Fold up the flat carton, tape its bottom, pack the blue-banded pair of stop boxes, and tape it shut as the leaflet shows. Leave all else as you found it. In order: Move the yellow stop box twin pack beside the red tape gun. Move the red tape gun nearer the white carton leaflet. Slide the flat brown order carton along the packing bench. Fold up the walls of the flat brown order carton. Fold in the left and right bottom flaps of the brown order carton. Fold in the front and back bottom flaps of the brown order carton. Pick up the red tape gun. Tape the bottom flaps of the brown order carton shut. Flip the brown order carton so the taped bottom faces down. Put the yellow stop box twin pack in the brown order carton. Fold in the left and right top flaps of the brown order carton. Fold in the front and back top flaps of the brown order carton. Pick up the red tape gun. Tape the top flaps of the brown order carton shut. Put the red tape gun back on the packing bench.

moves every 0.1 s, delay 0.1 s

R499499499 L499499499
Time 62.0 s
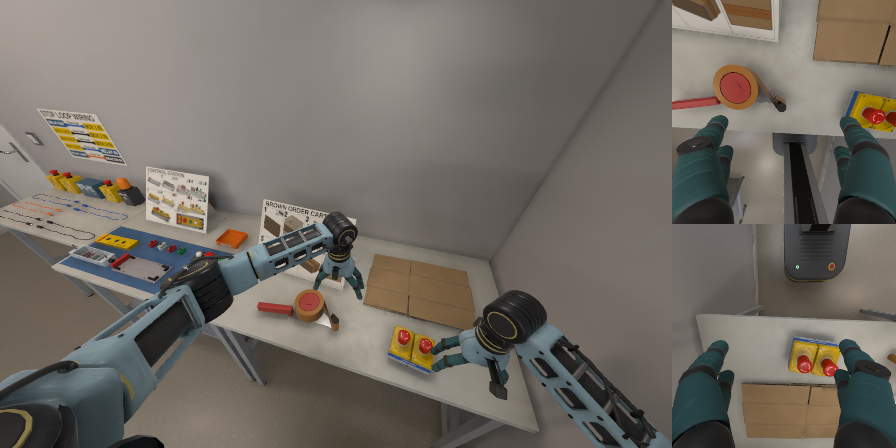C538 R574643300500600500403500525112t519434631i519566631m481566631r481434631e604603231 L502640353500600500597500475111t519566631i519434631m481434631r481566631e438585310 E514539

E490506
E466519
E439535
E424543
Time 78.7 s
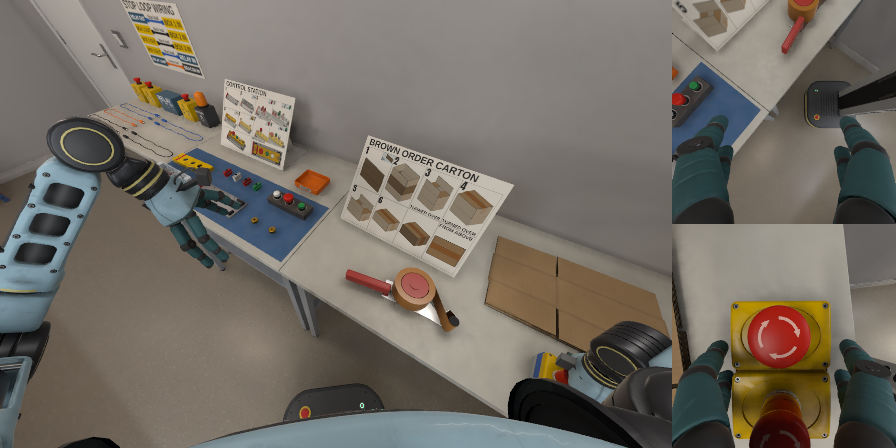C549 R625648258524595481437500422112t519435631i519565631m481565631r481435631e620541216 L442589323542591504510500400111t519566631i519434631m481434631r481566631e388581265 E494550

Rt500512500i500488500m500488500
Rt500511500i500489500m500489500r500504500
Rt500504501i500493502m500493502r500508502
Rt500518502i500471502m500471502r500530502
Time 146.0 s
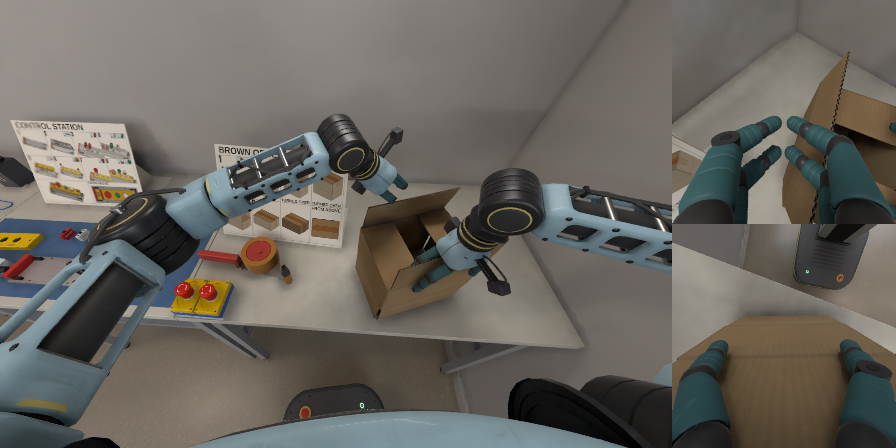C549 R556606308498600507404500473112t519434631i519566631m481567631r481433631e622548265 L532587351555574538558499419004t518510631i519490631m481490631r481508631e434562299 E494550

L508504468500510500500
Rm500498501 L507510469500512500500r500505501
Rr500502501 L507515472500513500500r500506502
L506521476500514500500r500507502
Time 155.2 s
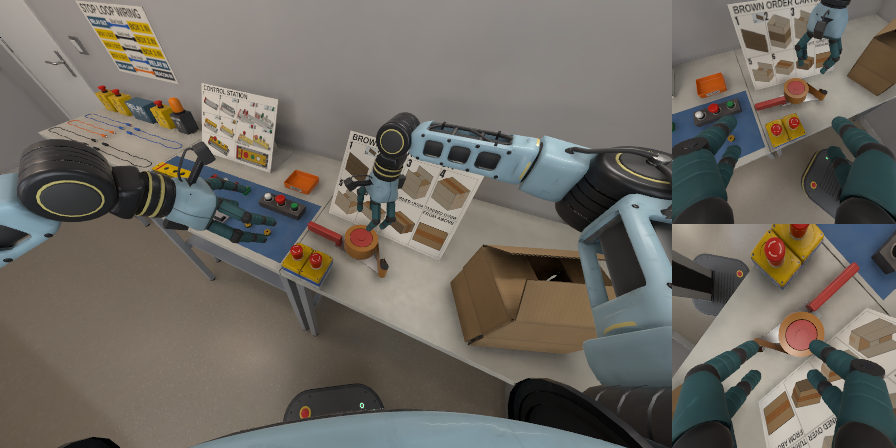C549 R522608350487599498476499597052t518466631i519534631m481534631r481466631e589547303 L459577325554571545565499424098t518558631i519443631m481443631r481558631e374557250 E494550

R474519516501524507500
R474519516501524507500
R474518516502523508500
R473518517502523508500
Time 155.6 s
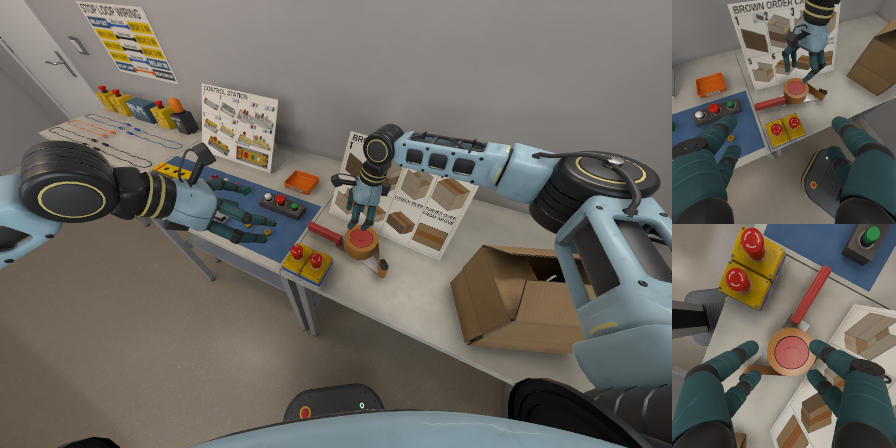C549 R513615356480598501503499600052t518466631i519534631m481534631r481466631e583550306 L459577325554571545565499424098t518558631i519443631m481443631r481558631e374557250 E494550

R473518517502523508500
R474518517502524507500
R474518516502524507500
R473518516503524507500e478509505
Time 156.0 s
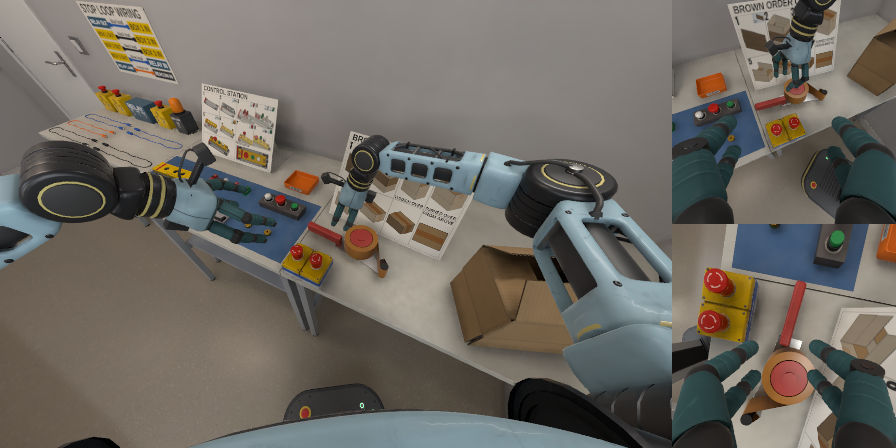C549 R504621362474596508529499596052t518466631i519534631m481534631r481466631e577554308 L459577325554571545565499424098t518558631i519443631m481443631r481558631e374557249 E494550

R474517515503523507500
R482512511502516505500
R491506506502509503500
hold
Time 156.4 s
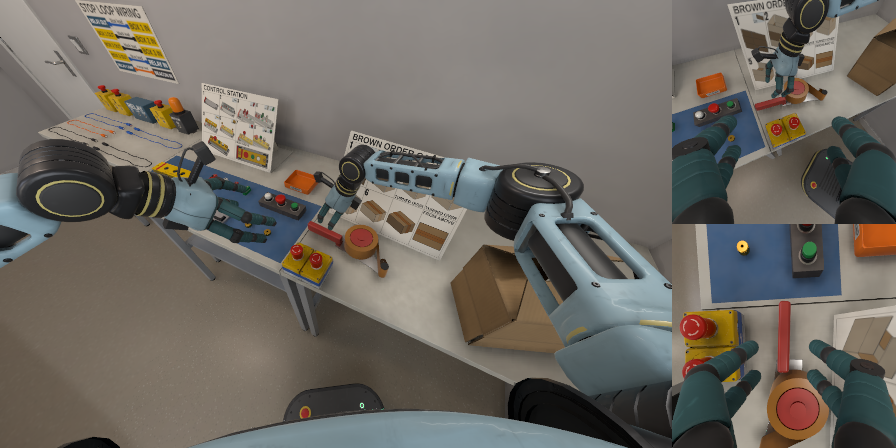C549 R496626366471594516550500587052t518466631i519534631m481534631r481466631e571557310 L459577325554571545565499424098t518558631i519443631m481443631r481558631e375557250 E494550

R500499500
hold
hold
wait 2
R502499499
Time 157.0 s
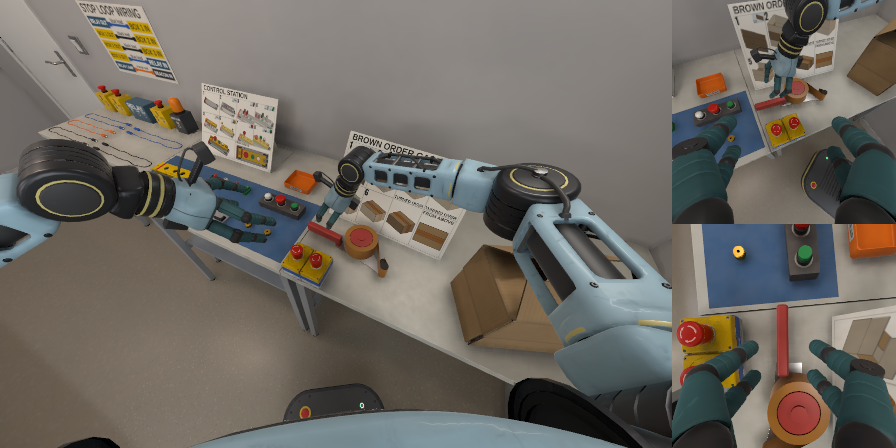C549 R496626367471594518551500586052t518466631i519534631m481534631r481466631e570557310 L459577325554571545565499424098t518558631i519443631m481443631r481558631e374557250 E494550

hold
hold
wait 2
R500522499
R499543499
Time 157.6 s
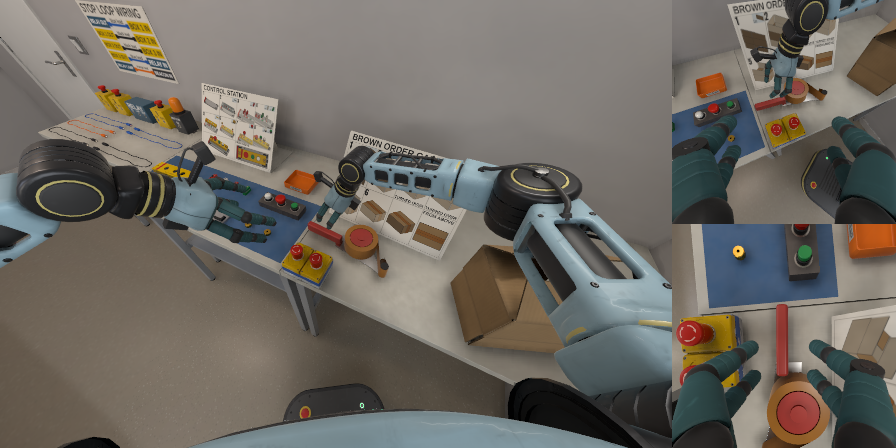C549 R496626367471594518551500586052t518466631i519534631m481534631r481466631e570557310 L459577325554571545565499424098t518558631i519443631m481443631r481558631e374557250 E494550

R499556498
R500554499500500501500
R501545499e486523497
R501536498
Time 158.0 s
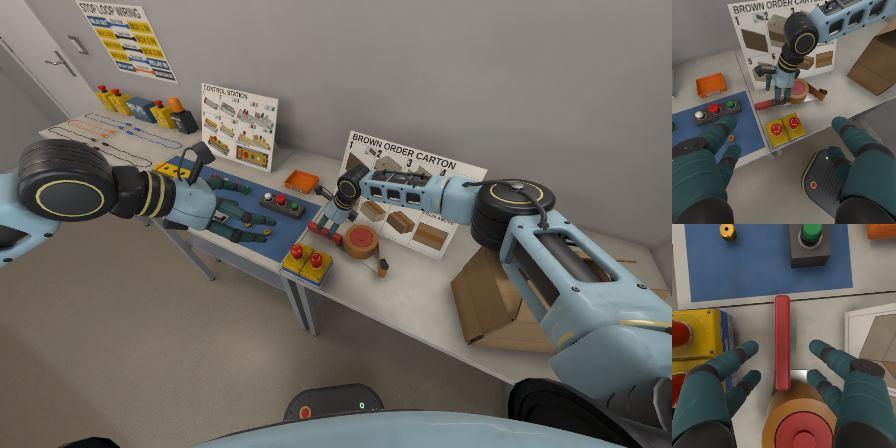C549 R496640367471594517551500586052t518466631i519534631m481534631r481466631e567565309 L459577325554571545565499424098t518558631i519443631m481443631r481558631e374557250 E494550

R501522498
hold
hold
R501501499t500505500i500495500m500495500r500505500
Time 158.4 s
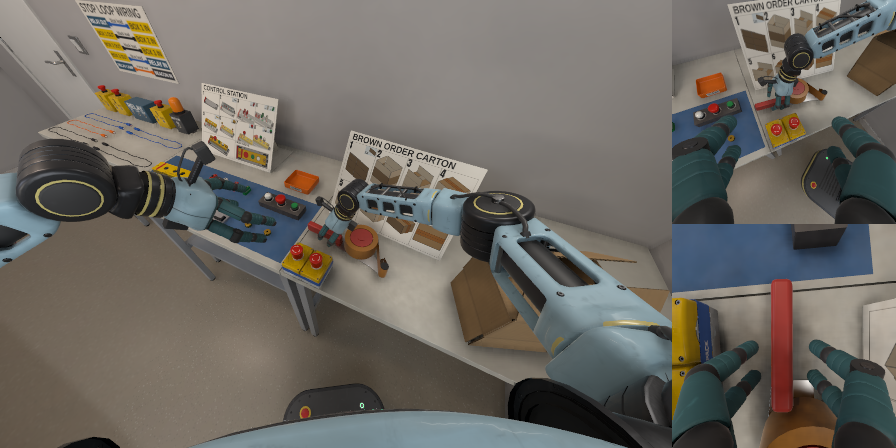C549 R496649367470594517551501586052t518466631i519534631m481534631r481466631e564569308 L459577325554571545565499424098t518558631i519443631m481443631r481558631e374557250 E494550

hold
Rt500505500i500495500m500495500r500505500
Rt500505500i500495500m500495500r500505500
Rt500505500i500495500m500495500r500505500
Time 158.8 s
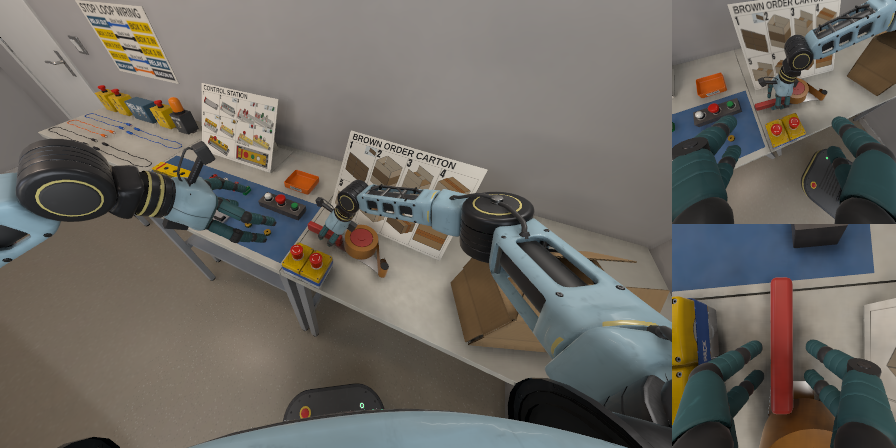C549 R496650367470594517551500586043t518471631i519530631m481530631r481470631e564569308 L459577325554571545565499424098t518558631i519443631m481443631r481558631e374557250 E494550

Rt500505500i500495500m500495500r500505500
Rt500505500i500495500m500495500r500505500
Rt500505500i500495500m500495500r500505500
Rt500504500i500495500m500495500r500505500
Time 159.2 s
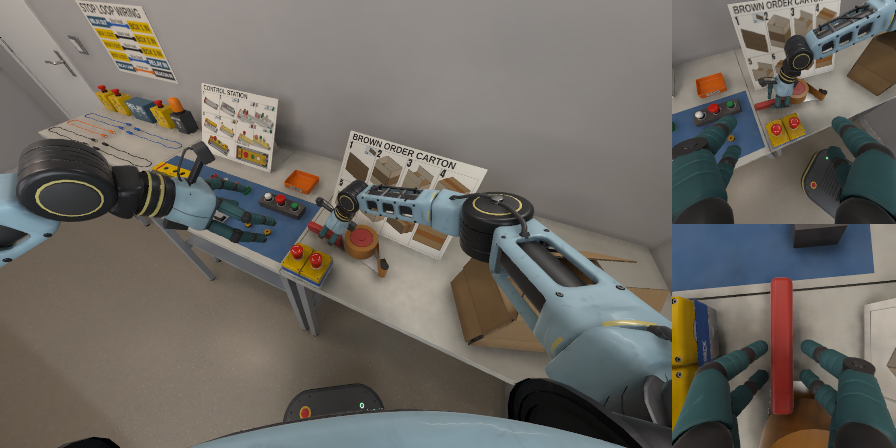C549 R496650367470594517551500586031t518477631i519524631m481524631r481476631e564569308 L459577325554571545565499424098t518558631i519443631m481443631r481558631e374557250 E494550

Rt500505500i500495500m500495500r500505500
Rt500505500i500495500m500495500r500505500
Rt500499500i500495500m500495500r500505500
Ri500495500m500495500r500505500
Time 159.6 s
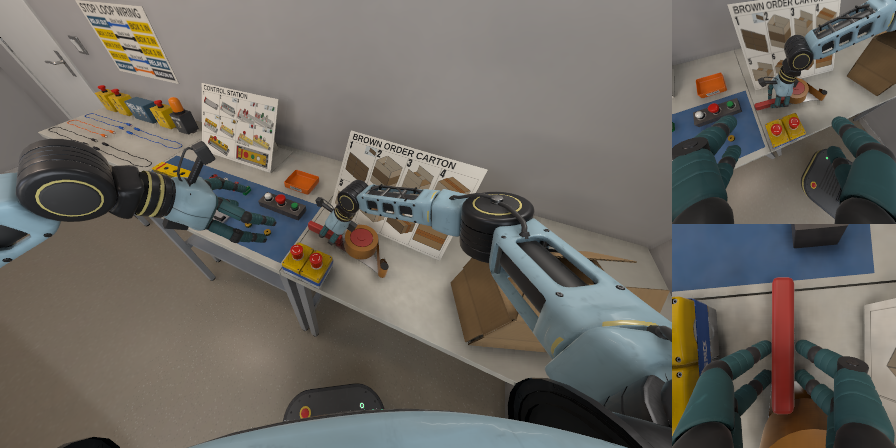C549 R496650367470594517551500586020t518482631i519519631m481519631r481481631e564569308 L459577325554571545565499424098t518558631i519443631m481443631r481558631e374557250 E494550

Rt500501500i500499500m500499500r500501500
Rt500515495i500481492m500482492r500519492
Rt500527488i500465479m500465479r500536479
Rt500532481i500455465m500456466r500545466
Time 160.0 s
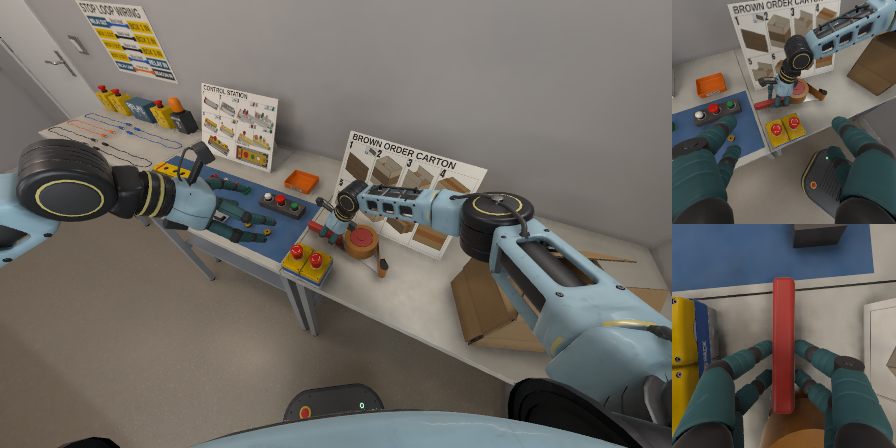C549 R496650367470594517551500586017t518484631i519516631m481516631r481483631e564569308 L459577325554571545565499424098t518558631i519443631m481443631r481558631e374557250 E494550

hold
R501497499i500456466
R501490499
R501480499
R501465499
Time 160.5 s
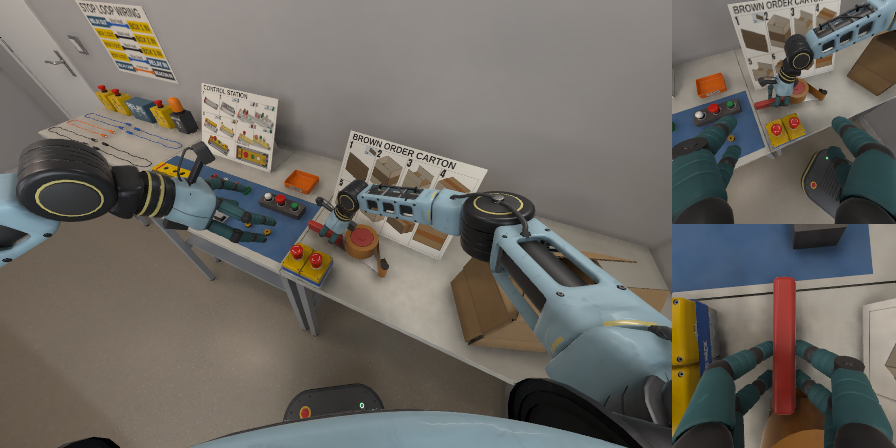C549 R496648367470594517551500586015t518485630i519516631m481515630r481484630e564569308 L459577325554571545565499424098t518558631i519443631m481443631r481558631e374557249 E494550

R502452498
R502441498e511470505
R502437498e508468505
R501435499
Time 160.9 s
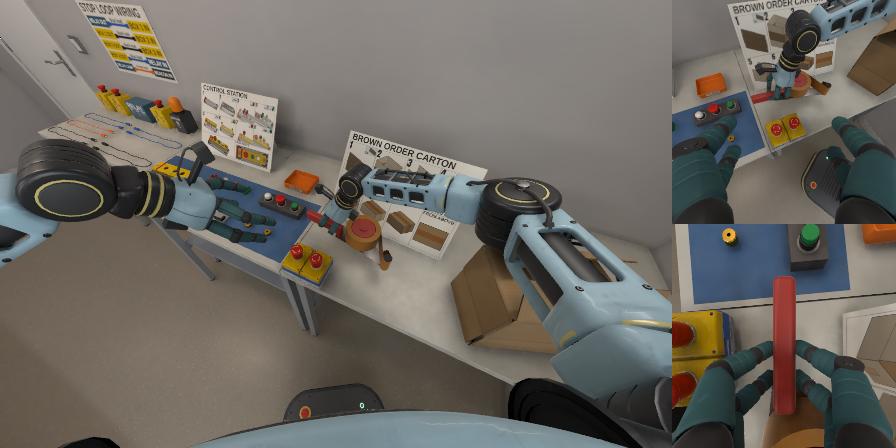C549 R496634367469593518551500586015t518485629i519516631m481515630r481484630e569563309 L459577325554571545564499424098t518558631i519443631m481443631r481558631e374557249 E494550

R501435499
R501435499
R501434499
R500434498e498470500
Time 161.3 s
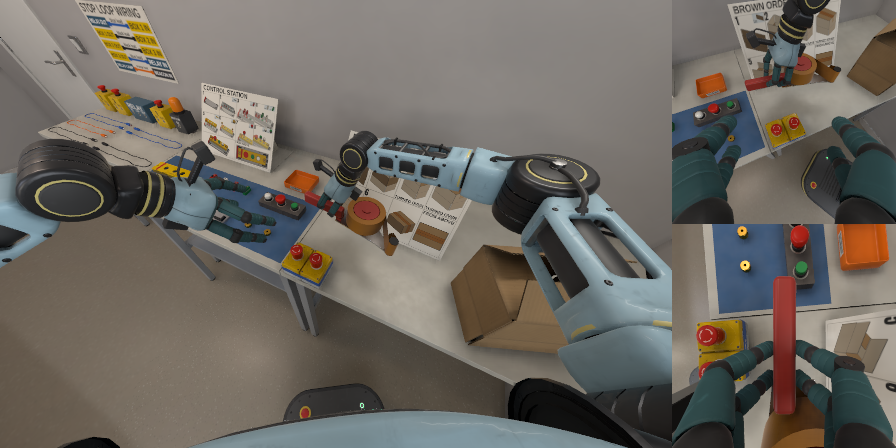C549 R496614367469593518551500586015t518485629i519516631m481515630r481484630e572553309 L459577325554571545564499424098t518558631i519443631m481443631r481558631e374557249 E494550

R501434498
R501434498t500529483
R501434498
R501434498
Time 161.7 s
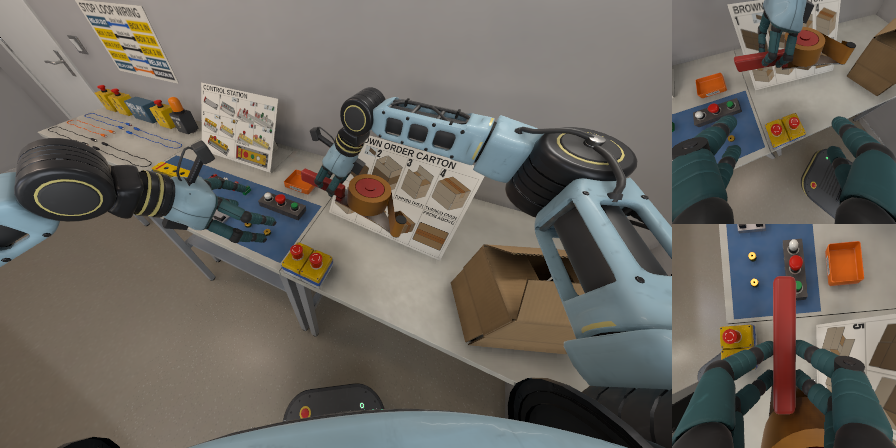C549 R496594367469593518551500586015t518485629i519516631m481515630r481484630e573544309 L459576325554571545564499424098t518558631i519443631m481443631r481558631e374557249 E494550

R501438498
R501454498e488479499
hold
hold
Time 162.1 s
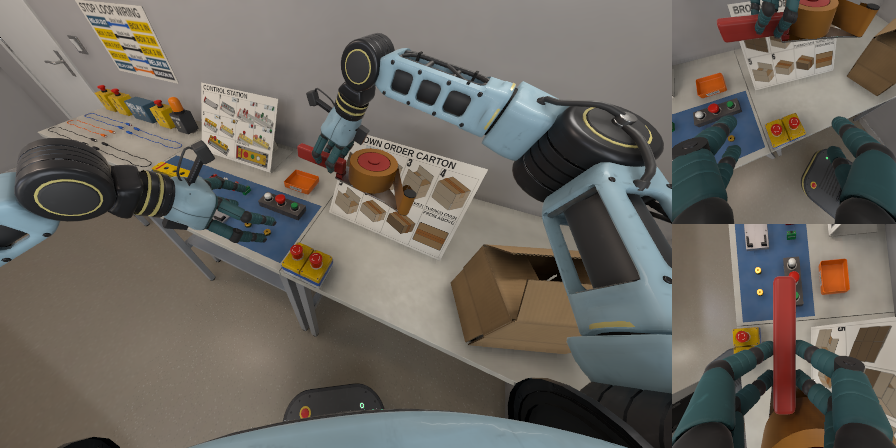C549 R496576367469594518551500586015t518485629i519516631m481515630r481484630e571536308 L459576325554571545565499424098t518558631i519443631m481443631r481558631e374557250 E494550

hold
hold
hold
hold
hold
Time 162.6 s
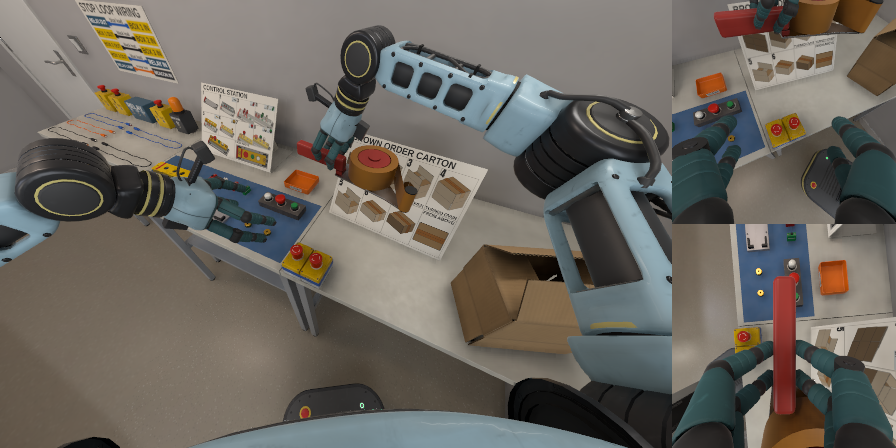C549 R496575367469594518551501586015t518485629i519516631m481515630r481484630e570535308 L459576325554571545565499424098t518558631i519443631m481443631r481558631e374557249 E494550

R502498497
hold
hold
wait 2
B500500498
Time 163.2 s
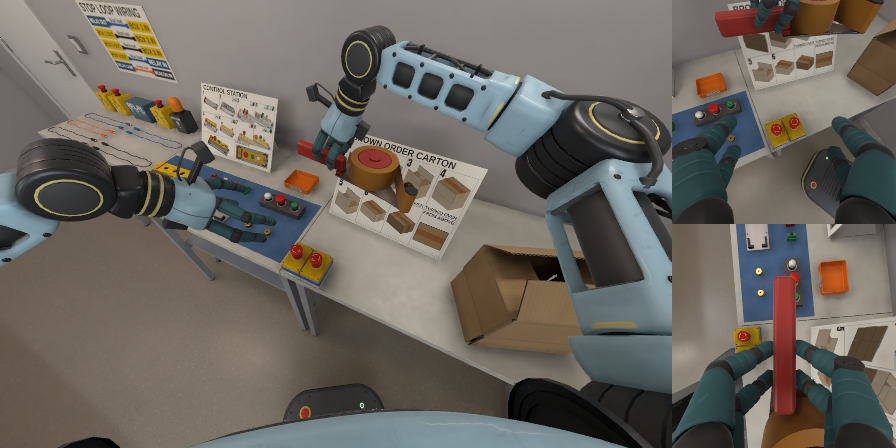C549 R496575367469593518551501586015t518485629i519516631m481515630r481484630e571535308 L459576325554571545565499424098t518558631i519443631m481443631r481558631e374557249 E494550

B500499490
B499498480
B499498469
B499497458
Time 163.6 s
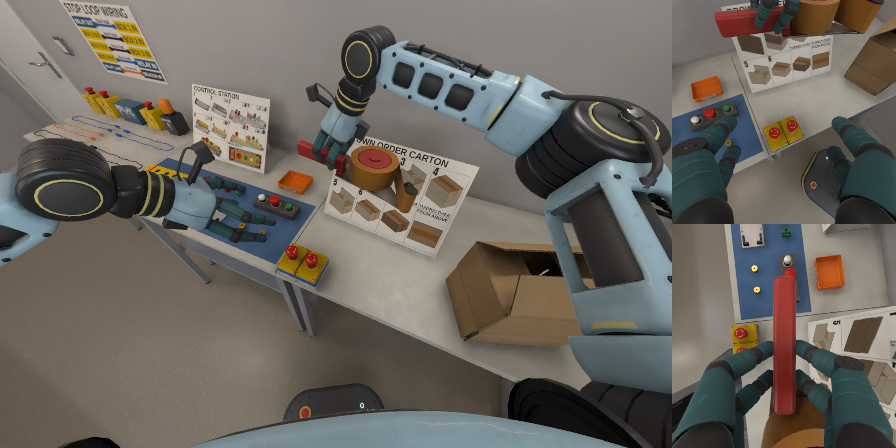C549 R496575367469594518551500586015t518485629i519516631m481515630r481484630e570535309 L459577325554571545565499424098t518558631i519443631m481443631r481558631e375557248 E494550

R502498498499500498500 B499496448
B498495441
B498495434
B498495427
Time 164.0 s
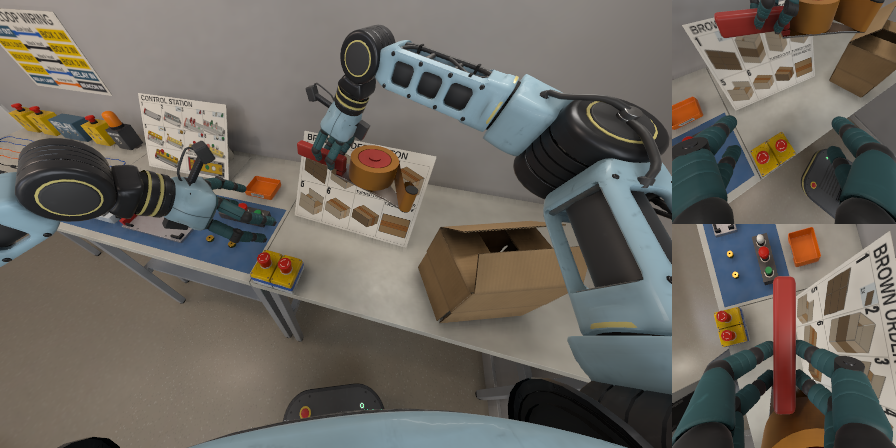C549 R496575367470594517551501586015t518485629i519516631m481515630r481484630e568535309 L459577325554571545565499424098t518558631i519443631m481443631r481558631e374557246 E494550

B498495422
B498494420
B497494419
Rt501528484r500543468 B497494419
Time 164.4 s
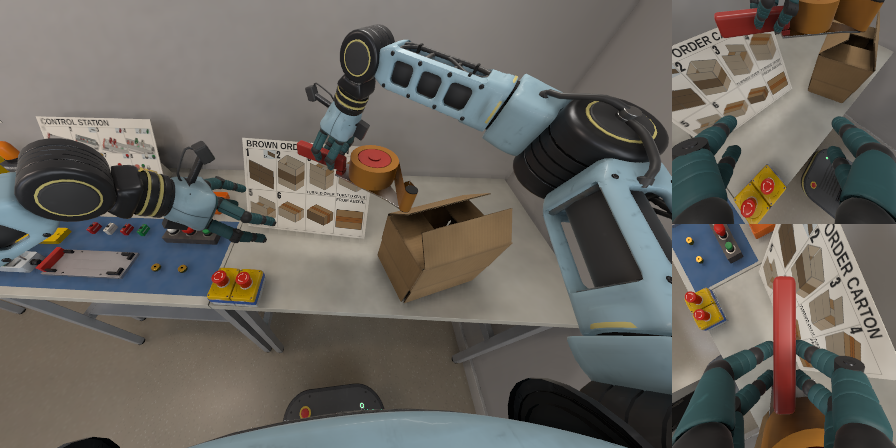C549 R496575367470594517551501586015t518485629i519516631m481515630r481484630e567535310 L459577324554571545564499424098t518558631i519443631m481443631r481558631e373557246 E494550

B498494420
B498494423
B498495428
R501499498500500498500 B498495434
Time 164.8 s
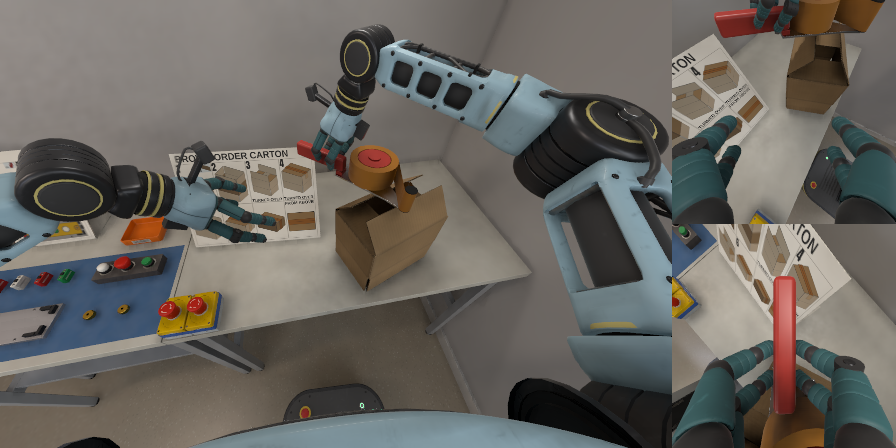C549 R496575367470594517551501586015t519485629i519516631m481515630r481484630e567535310 L459576324554571545565499424098t518558631i519443631m481443631r481558631e373557246 E494550

B498496441
B498496450
B499497459
B500497469
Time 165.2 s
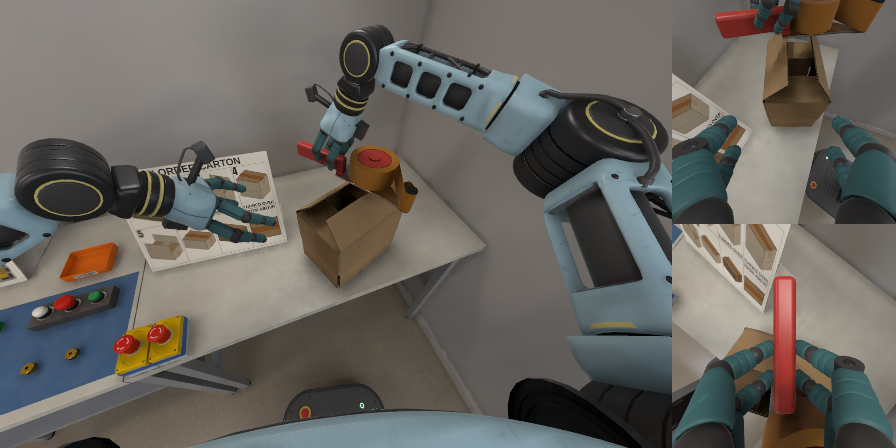C549 R496575367470594517551501586015t519485629i519516631m481515630r481484630e568535309 L459576324554571545565499424098t518558631i519443631m481443631r481558631e373557247 E494550

B500499480
hold
hold
hold
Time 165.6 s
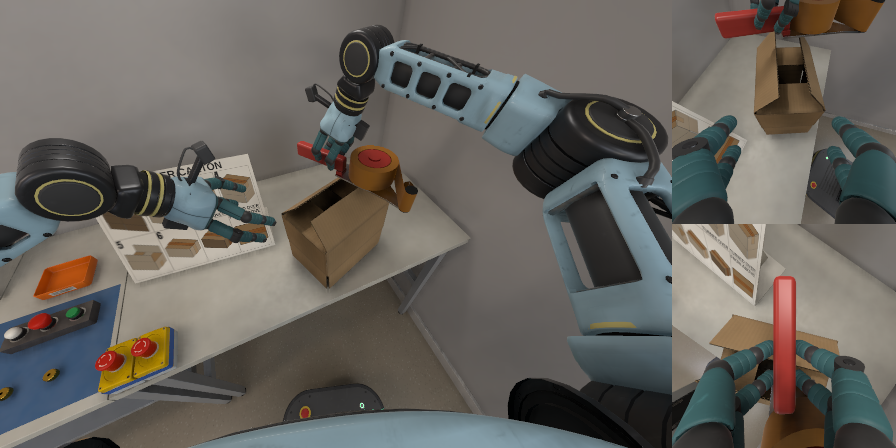C549 R496575367470594517551501586015t519485629i519516631m481515630r481484630e570535308 L458576325554571545565499424098t518558631i519443631m481443631r481558631e374557249 E494550

hold
hold
hold
R497476498500506499500 L505500501
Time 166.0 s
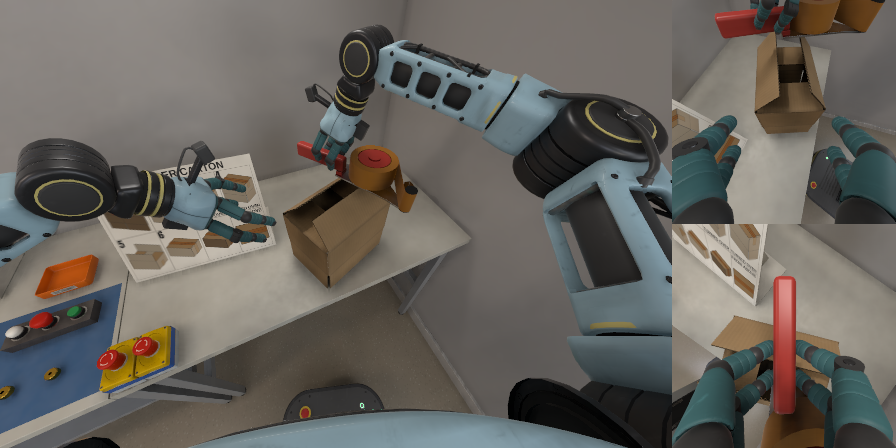C549 R496575367471594517551500586015t519485629i519516631m481515630r481484630e570535308 L459576325554571545565499424098t518558631i519443631m481443631r481558631e374557249 E494550

R493453497500512499500 L508500503
R493435497500517500500 L511500505
R499433499500519501500 L512500506500499500500
R515446508500520503500e492477492 L513501507
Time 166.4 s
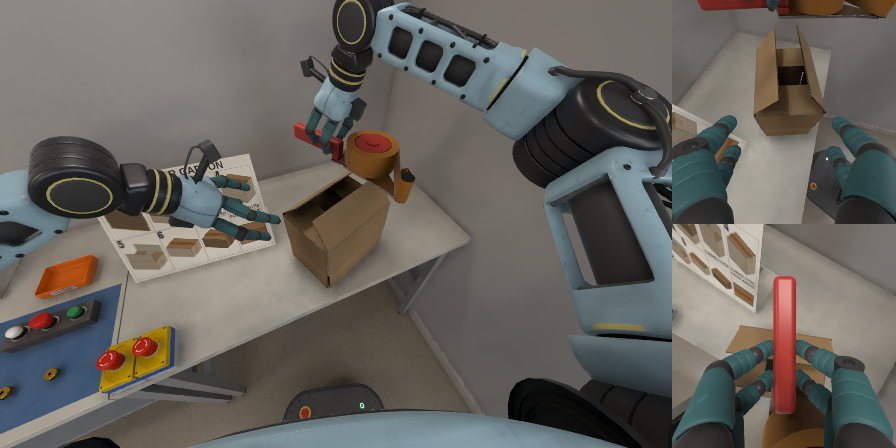C549 R494562367472594521561501579015t519485629i519516631m481515630r481484630e567530307 L461577326554571545565499424098t518558631i519443631m481443631r481558631e375558252 E494550

R532463519500520504500e505486493 L514501507
R549480530501520507500e519496495 L515501507501499500500
R558491536502520509500e528505496 L515500507
R561497537503519512500e534511495 L514501507
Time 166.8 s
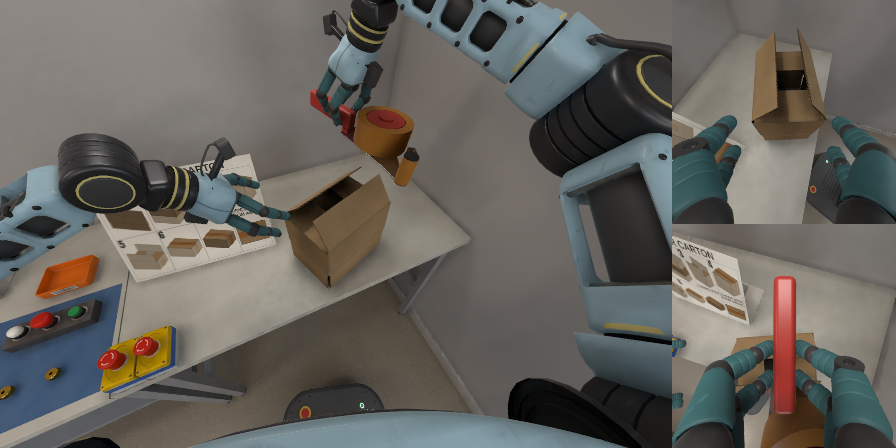C549 R504551374472592528577505564015t519485629i519516631m481515630r481484630e568525305 L465577329554571546565499424098t518558631i519443631m481443631r481558631e378560258 E494550

R560499536505518514500e537514494 L513500507500499500500
R556499533506516516500e538516492 L512501506
R553499531508515518500e538518491 L512500506
R548500528509513519500e536520490 L512501506
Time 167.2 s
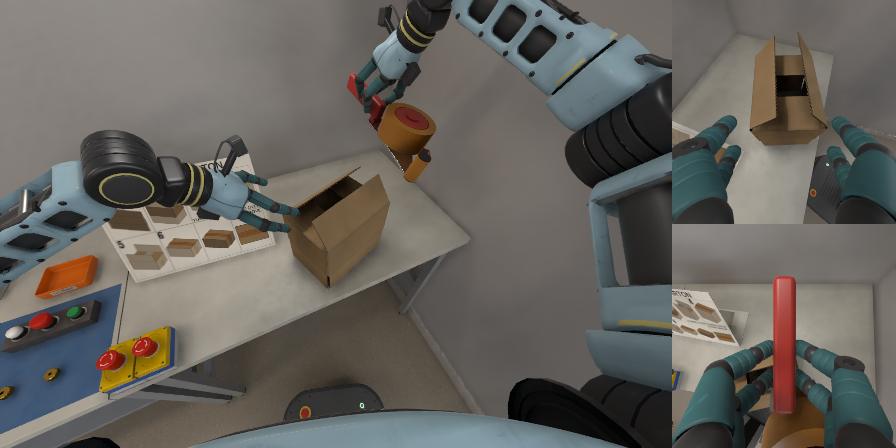C549 R522550386463584539586515548015t519485629i519516631m481515630r481484630e580529303 L469578331553571546566499425098t518558631i519443631m481443631r481558631e380561262 E494550

R544500525510512519500e535521488 L512501507501499500500
R540500523511511519500e532522487 L513501507
R537500521512510519500t499528485i500456465m500456466e530523486 L512500507
R535500519513509519500e527524487 L512500506500499500500
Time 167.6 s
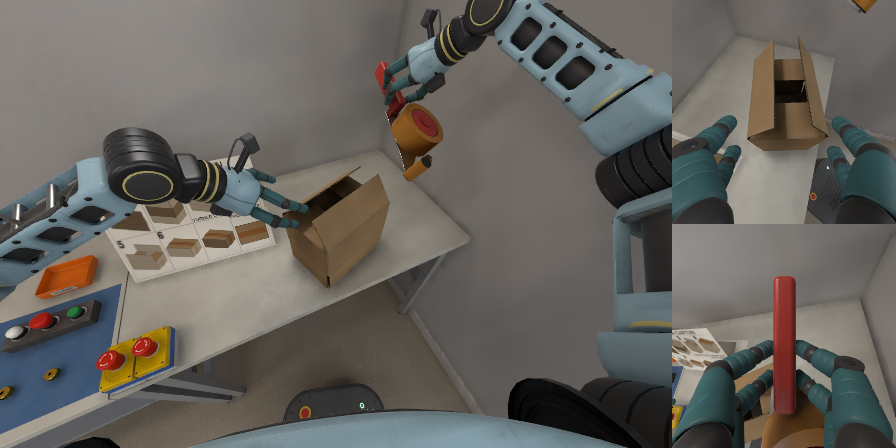C549 R535550395452569554587530539015t519485629i519516631m481515630r481484630e592535300 L473578334553571547566500425098t518558631i519443631m481443631r481558631e382562267 E494550

R532500517514507519500e525524486 L512500506
R529500516515506519500e522525486 L512501506500499500500
R528500516516506519500e518526488 L511501507
R525500515516506519500e515527488 L511501507
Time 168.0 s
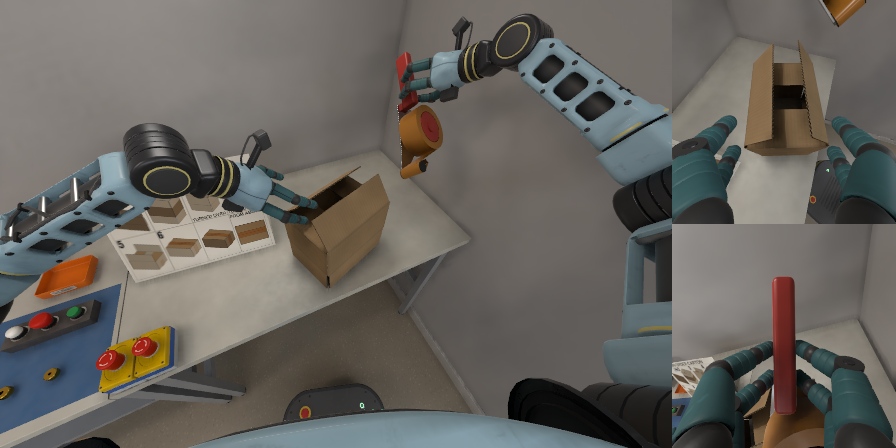C549 R545550402444548568582542538015t518485630i519516631m481516631r481485630e600543295 L476578337552571547567499426098t518558631i519443631m481443631r481558631e385563271 E494550

R524501514517506519500e511527491 L511501507501499500500
R522501513517505519500e507529493 L511501506
R521502512517505518500i500456464m500456464 L512501506
R519504511517505518500 L511500506500499500500
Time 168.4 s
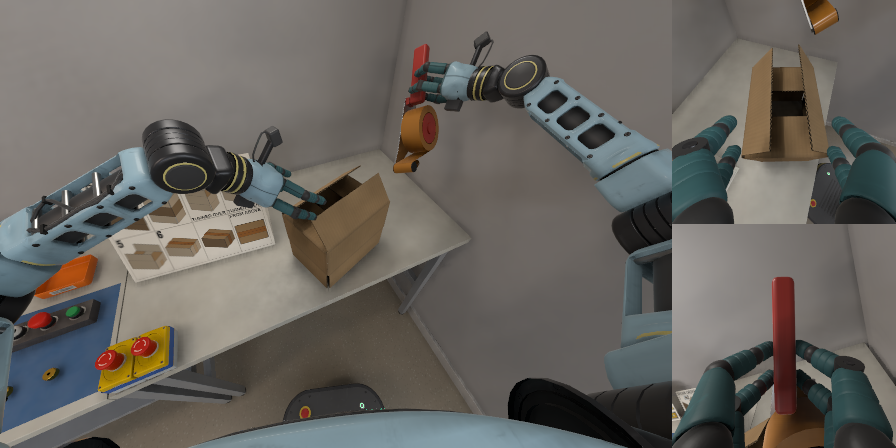C549 R553550407441522578575551543015t518485630i519516631m481516631r481485630e605551291 L480579339552571548568500426098t518558631i519443631m481443631r481558631e389563275 E494550

R517507509518505518500 L512500506
R512511507518504518500 L511500506
R509515505518504517500 L511501507
R506523503516504516500e462566501 L511501507501499500500
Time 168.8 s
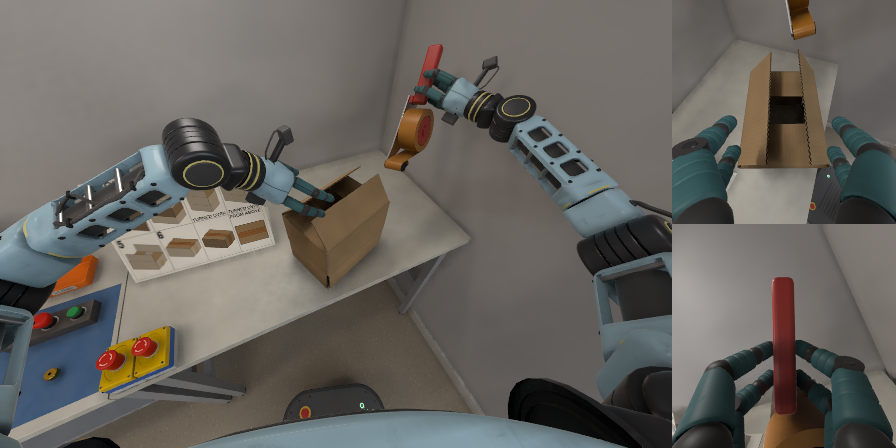C549 R558552411442495582566555550015t518485630i519516631m481516631r481485630e603565291 L484579342551571548568500427098t518558631i519443631m481443631r481558631e392564279 E494550

R506532502513505516500 L511501506
R509547503505504515500 L511501506
R510555505498503514500m500456465 L510500506
R506544504496501510500 L508500504
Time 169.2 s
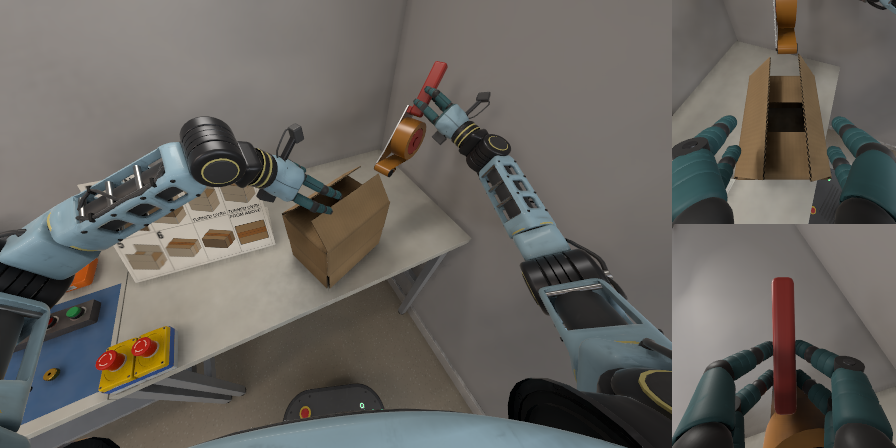C549 R561563412449476582559559555015t518485630i519516631m481516631r481485630e592584290 L488580344551571548569500427098t518558631i519443631m481443631r481558631e396564282 E494550

R502525502
L501499499
hold
hold
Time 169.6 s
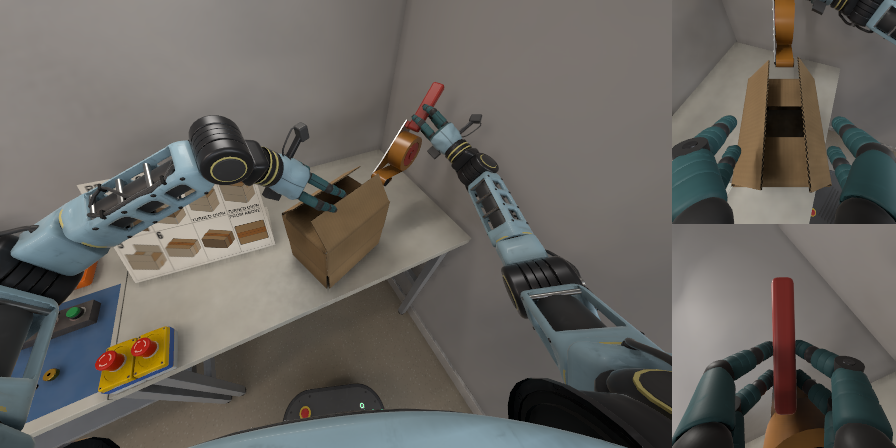C549 R562572414451475583555565553015t518485630i519516631m481516631r481485630e586589290 L490580345551571549569500427098t518558631i519443631m481443631r481558631e398564283 E494550

hold
R499497498499500501500
hold
hold
R498498498500500501500 L498499498
